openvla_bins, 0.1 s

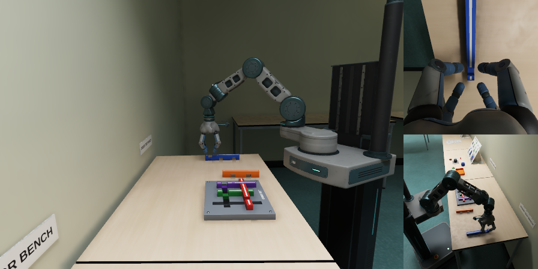R 47 81 1338, 4 98 20, -73 16 -66, 50, tips 0 -34 157, 34 0 158, 0 35 158, -34 0 157. Base. Camera 409, -3 -98 -20

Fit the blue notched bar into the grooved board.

128 130 129 128 128 128 80 128 128 128 128 128 128 128 128 128 128 128 128 128 128 128
